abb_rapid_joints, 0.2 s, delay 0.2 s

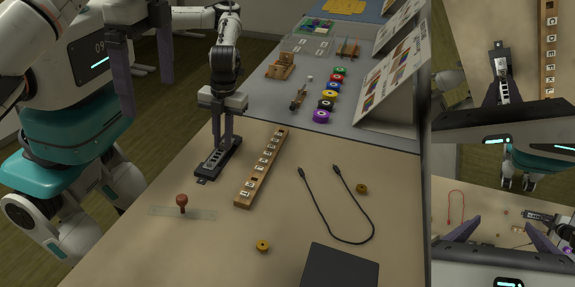R joints 115 34 -70 104 -58 115 -99, 347 -137 329, 0 0 -100, 0 100 0, 128. L joints 86 42 -93 118 85 -87 -18, 387 149 36, 0 0 -100, 100 -7 0, 21. Torso joints 255. Base. Camera 661 -628 613, -29 77 -57, 94 35 0
T_ROB_R: MoveAbsJ [115.3,34.0,-70.3,104.2,-58.5,115.1,-98.8], vmax, fine, tool0;
T_ROB_R: g_MoveTo 128.0;
T_ROB_L: MoveAbsJ [86.4,42.0,-92.8,117.6,85.0,-86.7,-18.0], vmax, fine, tool0;
T_ROB_L: g_MoveTo 21.1;
Set_torso [255.3];
Set_base [0.0,0.0,0.0];

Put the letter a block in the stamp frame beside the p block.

T_ROB_L: MoveAbsJ [86.2,42.0,-92.9,117.6,84.7,-86.6,-18.1], vmax, fine, tool0;
T_ROB_L: g_MoveTo 36.1;
